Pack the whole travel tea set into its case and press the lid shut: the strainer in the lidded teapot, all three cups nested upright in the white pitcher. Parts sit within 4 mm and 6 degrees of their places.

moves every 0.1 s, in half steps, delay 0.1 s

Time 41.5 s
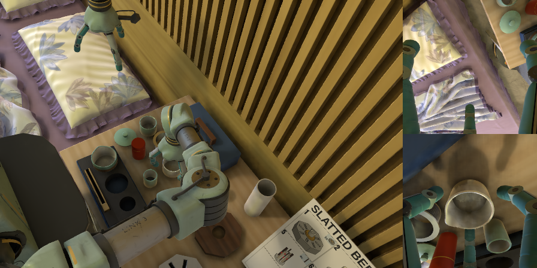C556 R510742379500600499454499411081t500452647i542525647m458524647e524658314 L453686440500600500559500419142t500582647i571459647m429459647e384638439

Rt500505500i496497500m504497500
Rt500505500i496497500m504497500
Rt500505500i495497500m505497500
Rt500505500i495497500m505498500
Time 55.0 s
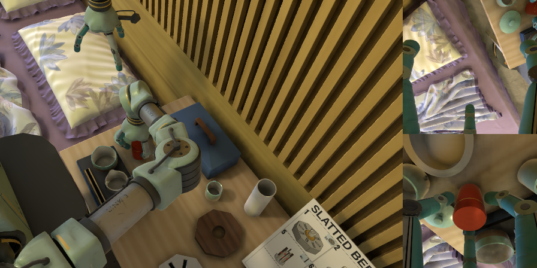C556 R482738390500600499456499410047t500468646i526515647m472516647e511657329 L453686440500600500559500419142t500582647i571459647m429459647e384638439

Rt500504500i496497500m504498500
Rt500504500i496497500m504498500
Rt500499500i499499499m501500499
Rt500508497i488493494m512493495
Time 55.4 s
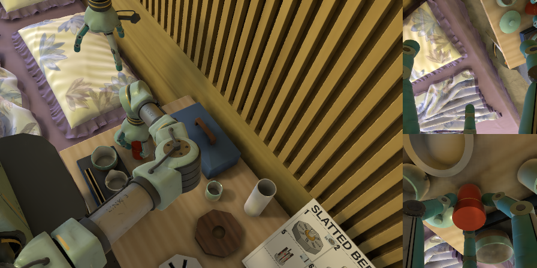C556 R482738390500600499456499410041t500471647i524514647m475514647e511657329 L453686440500600500559500419142t500582647i571459647m429459647e384638439

Rt500517493i477487488m523487489
Rt500524489i471484482m529484483
hold
Ri472484483m528485484
Rt500522490
hold
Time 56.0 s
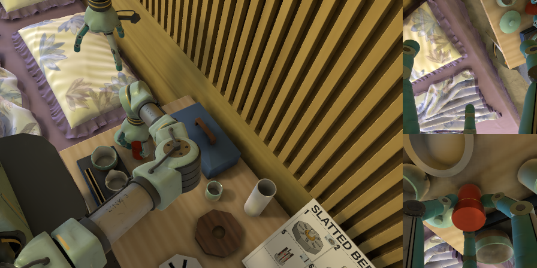C556 R482738390500600499456499410037t500473645i522513646m477513646e511657330 L453686440500600500559500419142t500582647i571459647m429459647e384638439

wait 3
R500494497
R500490497
R500480497
R500474497
R500464497
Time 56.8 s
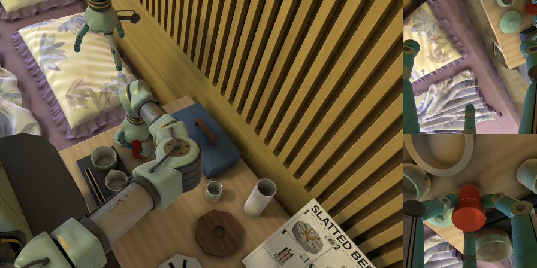C556 R482736390500600499456499410037t500473645i522513646m477513646e511655329 L453686440500600500559500419142t500582647i571459647m429459647e384638439

R499456496
R499446496
R500438494
R500436489
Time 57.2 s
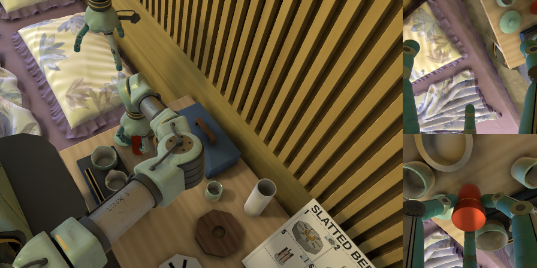C556 R482729390500600500456500410037t500473645i522513646m477513646e512650329 L453686440500600500559500419142t500582647i571459647m429459647e384638439

R500438477
R496452462
R496468448
R495484438
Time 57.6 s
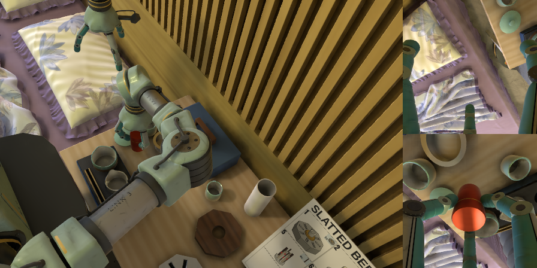C556 R482721387500600500456500410037t500473645i522513646m477513646e514645327 L453686440500600500559500419142t500582647i571459647m429459647e384638439

R495492432
R495494429
R498496426
R499496428e534504458
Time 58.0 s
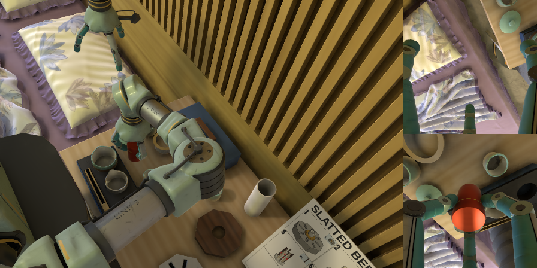C556 R481720375500600500456500410037t500473645i522513646m477513646e522643320 L453686440500600500559500419142t500582647i571459647m429459647e384638439

R498496429
R496496431
R496496431500502500500
R495496429
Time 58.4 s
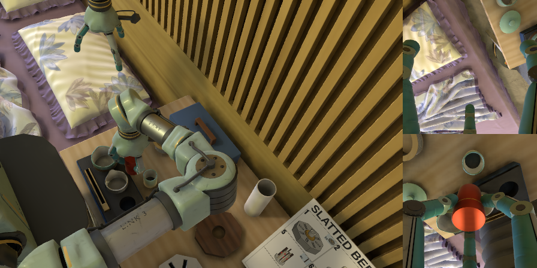C556 R481720364500600500455500410037t500473645i522513646m477513646e527643313 L453686440500600500559500419142t500582647i571459647m429459647e384638439

R492498429
R494498431
R494498431
R495504432
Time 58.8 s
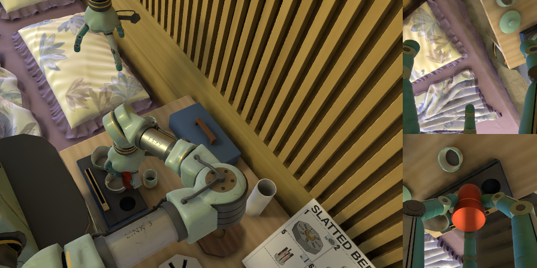C556 R480720353500600500455500411037t500473645i522513646m477513646e531643307 L453686440500600500559500419142t500582647i571459647m429459647e384638439

R495510438
R495522449i472485484m528484484
R496530465
R497534477
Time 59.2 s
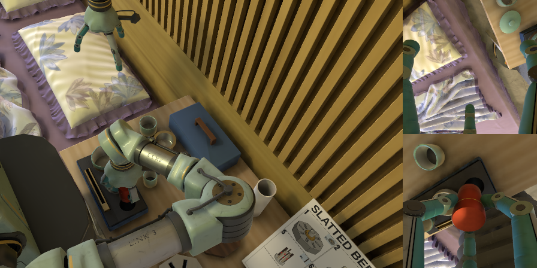C556 R479723344500600500455500411037t500473645i522513646m477513646e533646302 L453686440500600500559500419142t500582647i571459647m429459647e384638439

R500530489
R500522494
R500516497
R500508497
